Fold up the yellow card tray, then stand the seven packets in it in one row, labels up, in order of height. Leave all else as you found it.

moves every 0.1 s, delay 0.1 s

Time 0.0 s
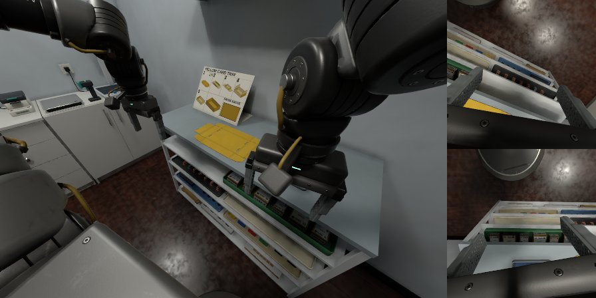C539 R525566290500600500411500546110e584495271 L435573361500600500411500546110e397488311 E527539

hold
B500500502
B500500508
B500500516
B500500524
B500500531
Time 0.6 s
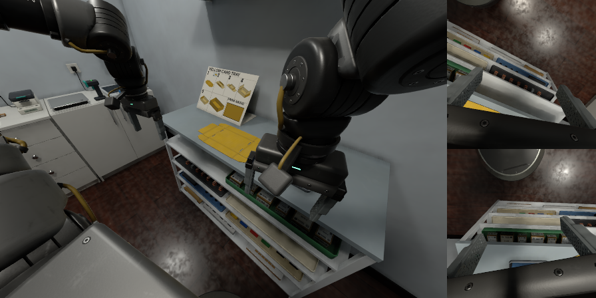C539 R525566290500600500411500546110e584495271 L435573361500600500411500546110e397488311 E527539

L499500499 B500500538
L499500499 B500500545
R499500500 B500500552
B500500558
L499500500 B500500562
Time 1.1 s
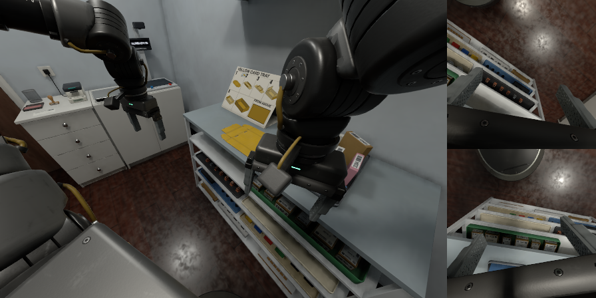C539 R525567291500600500411500546110e585495269 L435573361500600500411500546110e399488313 E527539

B500500567
L499499499 B500500571
B500500576
B500500579
B500500580
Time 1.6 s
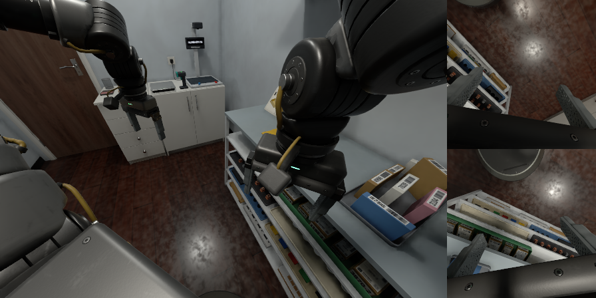C539 R525567291500600500411500546110e584495271 L434573360500600500411500546110e397488310 E527539

B500500582
B500500583
B500500582
B500500582
B500500581
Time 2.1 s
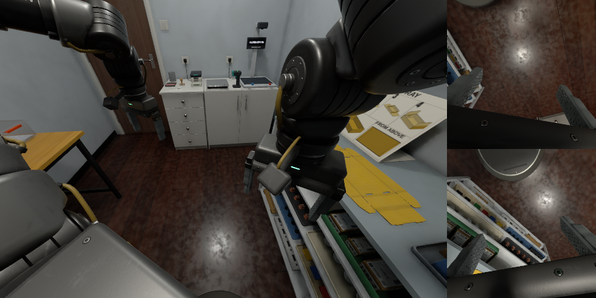C539 R525567291500600500411500546110e585495268 L434573360500600500411500546110e400488313 E527539

B500500577
B500500574
B500500571
B500500567
B500500562
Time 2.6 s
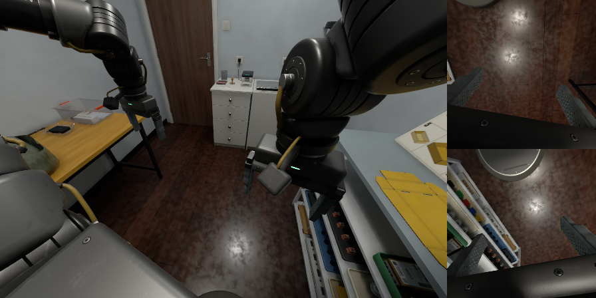C539 R525567291500600500411500546110e585495268 L434573360500600500411500546110e399488313 E527539

B500500555
L501500500 B500500550
B500500544
B500500537
L501500500 B500500529
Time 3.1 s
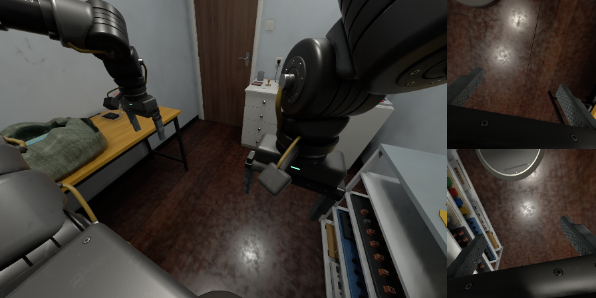C539 R525567291500600500411500546110e584495271 L434573361500600500411500546110e397488310 E527539

B500500522
L502499500 B500500514
R502500499 L502499500 B500500506
B504500501
B512500500
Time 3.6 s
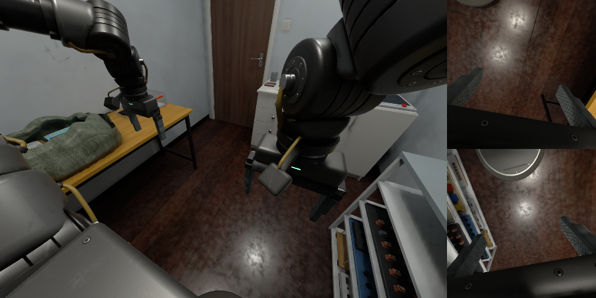C539 R525567290500600500411500546110e584495271 L435573361500600500411500546110e397488311 E527539

B522500499
B532500499
B541500500
B549500500
B555500500
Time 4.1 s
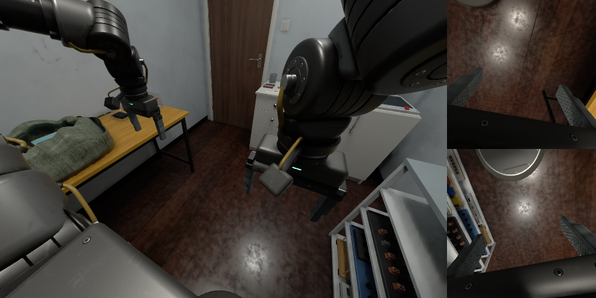C539 R525566290500600500411500546110e584495271 L435573361500600500411500546110e397488311 E527539

B560500500
R500500501 B564500500
R500500501 B567500500
B568500500
B568500500
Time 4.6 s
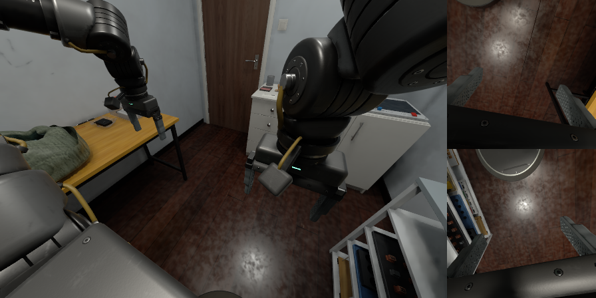C539 R525566291500600500411500546110e584495271 L435573361500600500411500546110e397488311 E527539

B563500500
B560500500
B555500500
B548500500
B540500500
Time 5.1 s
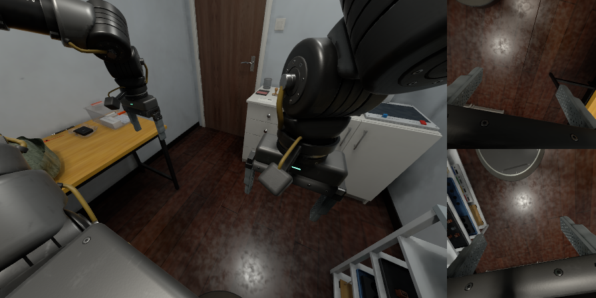C539 R525567290500600500411500546110e584495270 L435573361500600500411500546110e397488310 E527539

B531500500
B522500500
B512500500
B503500499
B500500494
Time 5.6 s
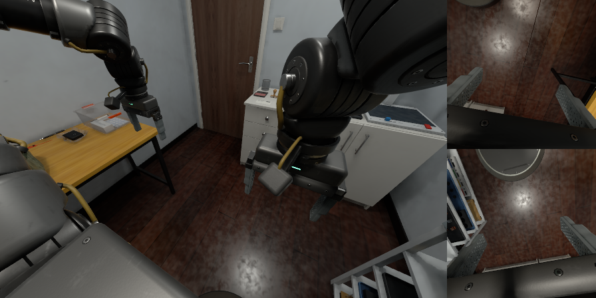C539 R525567290500600500411500546110e584495270 L435573361500600500411500546110e397488310 E527539

B501500487
B503500480
L503501502 B504500473
B504500467
R501500499 B505500461
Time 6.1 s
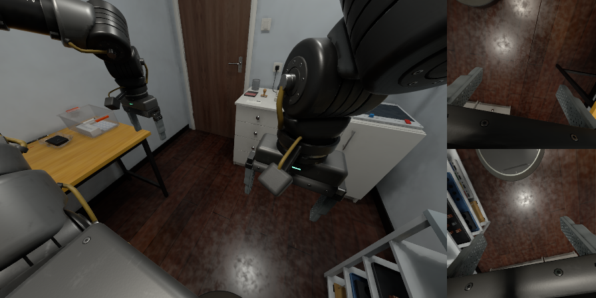C539 R525567290500600500411500546110e584495270 L435573361500600500411500546110e397488310 E527539

B506500455
L501499500 B507500450
B508500445
B508500440
B509499434
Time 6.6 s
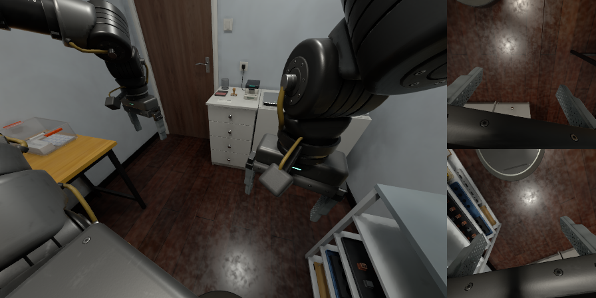C539 R525567290500600500411500546110e584495270 L435573361500600500411500546110e398488311 E527539

B510499430
B510499428
R501500500 L501500500 B510499424
L501500500 B511499422
B512499419
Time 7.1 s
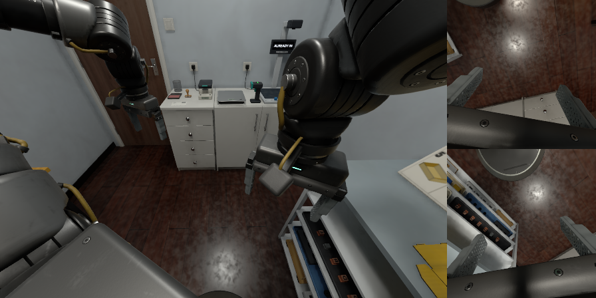C539 R525567290500600500411500546110e582495273 L435573361500600500411500546110e395488307 E527539

B512499418
B511499417
B511499417
B512499416
B512499417
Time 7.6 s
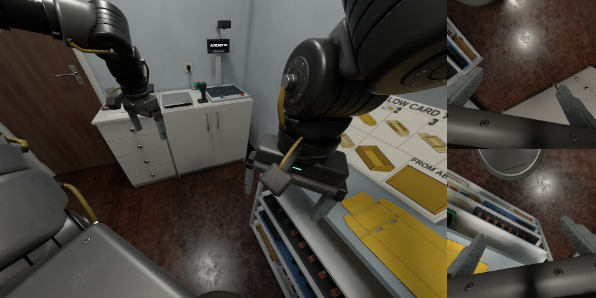C539 R525567290500600500411500546110e584495271 L436573361500600500411500546110e398488311 E527539

R501500500 B511499418
B511499419
B511499421
B510499426
B510499428
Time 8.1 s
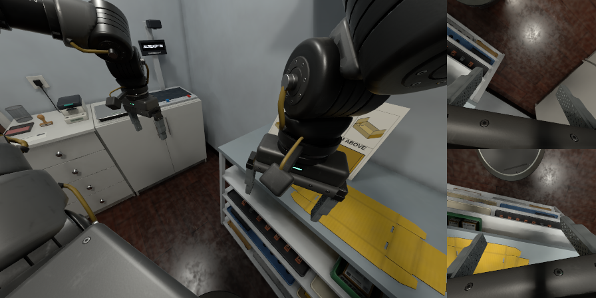C539 R525567290500600500411500546110e584495271 L435573361500600500411500546110e398488311 E527539

B510499432
B509499436
B508499441
L499499499 B507499446
B507499452
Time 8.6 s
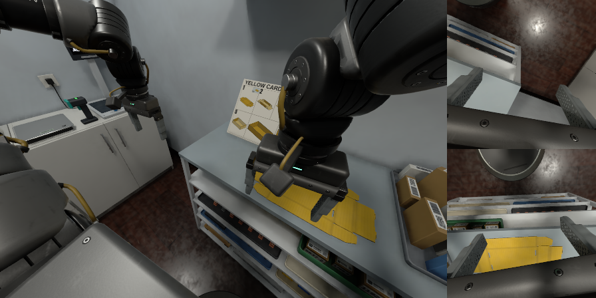C539 R525567290500600500411500546110e583495272 L435573361500600500411500546110e395488309 E527539

B506499457
R499500500 B505499463
B504499469
L499500499 B503499475
B502500481
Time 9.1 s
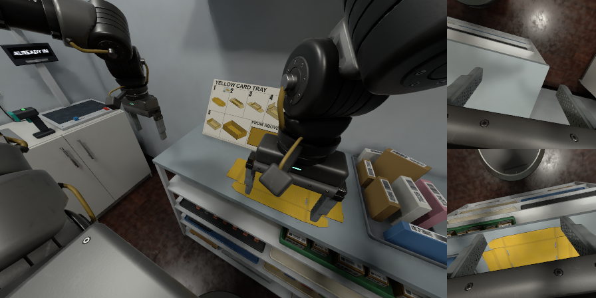C539 R525567290500600500411500546110e583495271 L435573361500600500411500546110e396488310 E527539

B502500488
R499500500 L499500499
B508500499
B522500500
B532500502
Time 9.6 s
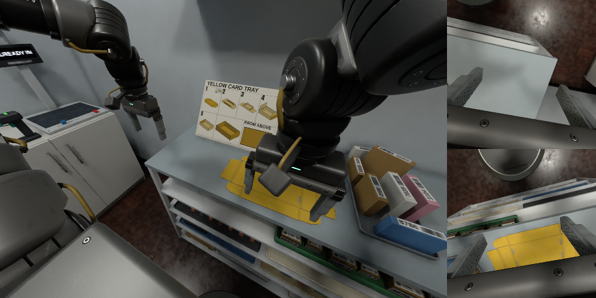C538 R525566291500600501411500546110e585495272 L435573361500600501411500546110e398489312 E527539

B532500504
B522500504
hold
L496496493
hold
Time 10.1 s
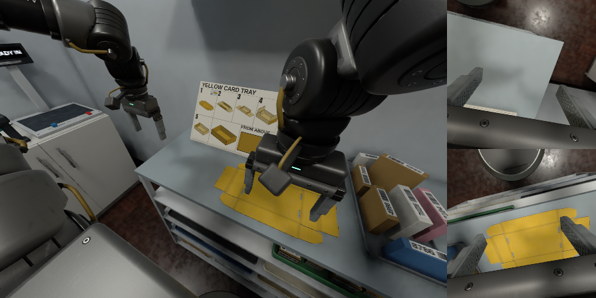C539 R525567290500600500411500546110e584495271 L435573361500600500411500546110e398488311 E527539

hold
hold
hold
hold
hold
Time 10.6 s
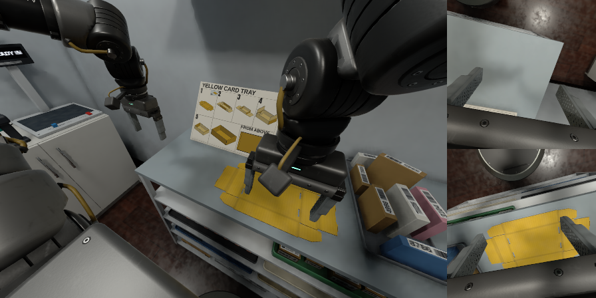C539 R525567290500600500411500546110e584495271 L435573361500600500411500546110e397488311 E527539

hold
R501500501
hold
R500500500
hold
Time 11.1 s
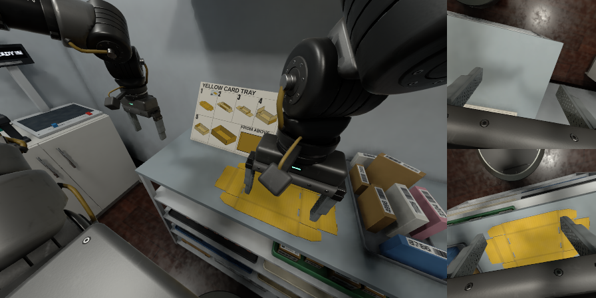C539 R525567290500600500411500546110e584495271 L435573361500600500411500546110e397488311 E527539

R500501499e501498503 Le499497503
Re501497505 L500501500e497495504
Re501496507 Le497494506
Re501495507 L500501500e497493507
Re501494508 Le497491508
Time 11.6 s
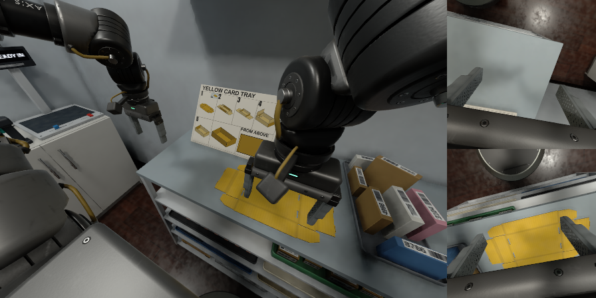C539 R525571290500600500411500546110e584498273 L435578361500600500411500546110e396490313 E527539

Re501493509 Le496490509
Re501493510 Le496490509
Re501493510 Le497489510
Re501493510 Le497489510
Re500492510 Le497489510
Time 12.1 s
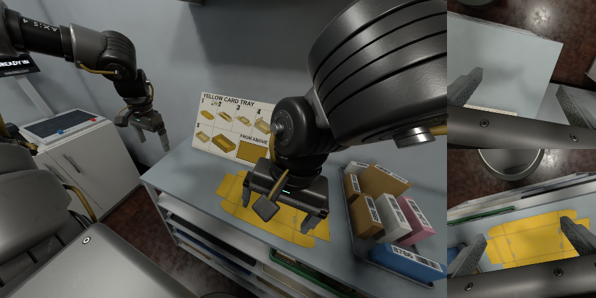C539 R525580290500600500411500546110e585504277 L435587361500600500411500546110e395495316 E527539

Re500492510 Le498489510
Re500493510 Le498489510
Re499493509 Le499489510
Re499493509 Le499489510
Re499493509 Le499489510
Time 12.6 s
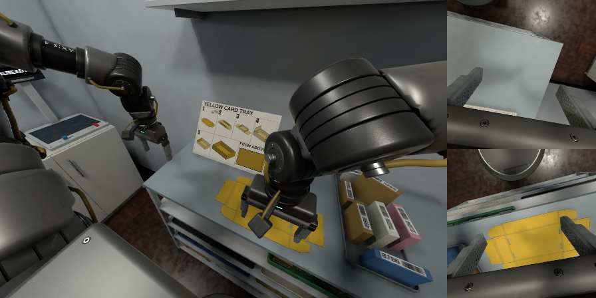C539 R525593290500600500411500546110e585512283 L435599361500600500411500546110e394501323 E527539

Re499494508 Le499490509
Re499495506 Le500492507
R500499500e499496504 Le500494505
Re499496503 Le500495504
L500498500
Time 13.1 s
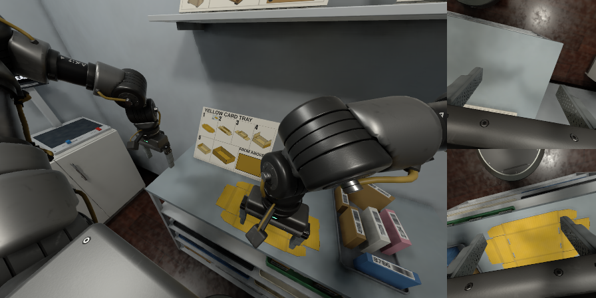C539 R525600290500600500411500546110e584517286 L435607361500600500411500546110e394505326 E527539

Re500498502 Le499498502
hold
hold
hold
hold
E499501
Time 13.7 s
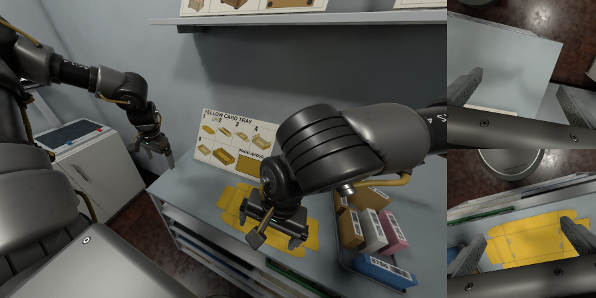C539 R525602290500600500411500546110e584518286 L435608361500600500411500546110e394506327 E527539

E483511
E455529
E424548
E404561
E403561
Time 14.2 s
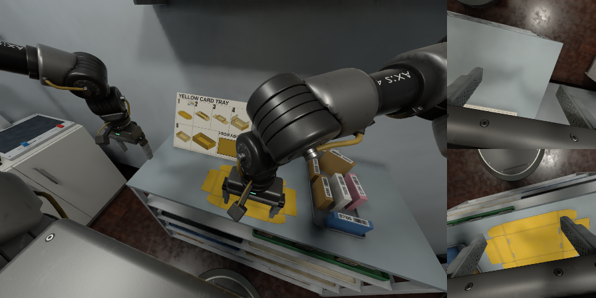C546 R512599296500600500404500527110e570515304 L409606346500600500404500527110e376503304 E515546

E425548
hold
hold
hold
hold
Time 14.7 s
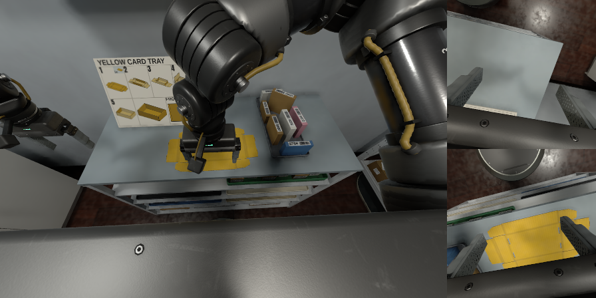C558 R491595299500600500400500495110e544512325 L378602315500600500400500495110e359499265 E497558

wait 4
R500500500500501500500
R500500500500503500500
R500501501500506500500
R500502502500510500500
R500503502500512500500
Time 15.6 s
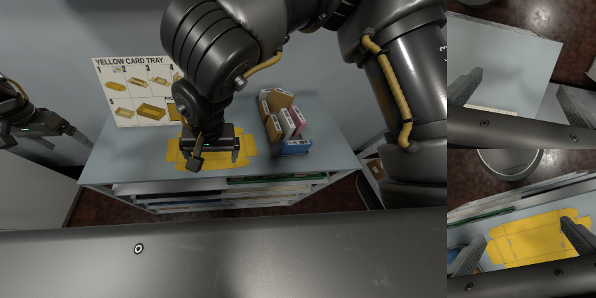C558 R490596300500600500400500501110e543512326 L377602315500600500400500495110e359499265 E497558

R500504502500515500500
R500505503500518500500e501502501
R499505503500520501500
R499505504500522501500
R499506504500525501500e501503502
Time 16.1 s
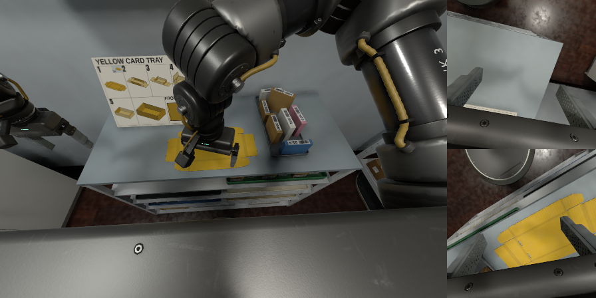C558 R490598301499600500405500531110e544514327 L377602315500600500400500495110e359499265 E497558

R500507505500528500500
R500507505500530500500e501503501
R500508505499532500500
R499509506500534501500e501504502
R500510506500536501500
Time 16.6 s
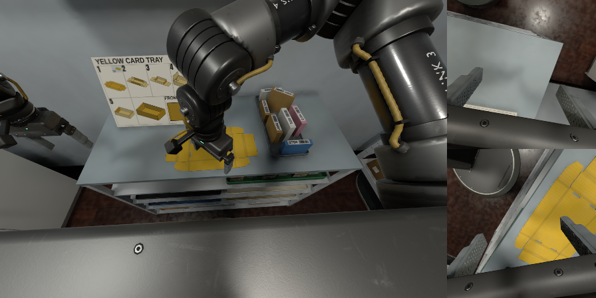C558 R490601303499600500428500570110e544515327 L377601315500600500400500495110e359499264 E497558

R500510506500538500500e500504502
R500510507499539500500
R500510507500540500500e501505502
R501511507500542501500e501505502
R501512507500543501500
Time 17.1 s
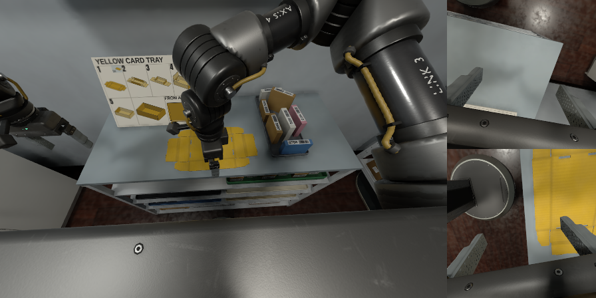C558 R489607307499600500495500600110e544519329 L377601315500600500400500495110e359499264 E497558

R501512508500543501500e501507503
R501513508499544500500e500506502
R501512508500544500500
R501512507500545500500e501507502
R502512507500544501500e501506502
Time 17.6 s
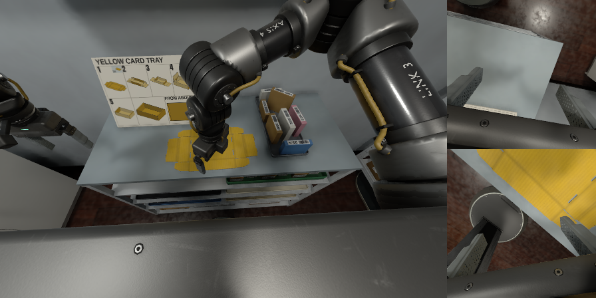C558 R490613311498600501566500575110e545523330 L377602315500600500400500495110e359499264 E497558

R502512508500544501500e501505502
R503512508500544501500
R503513508500543501500e501507502
R503512508500542501500
R503512507500541501500e500505501
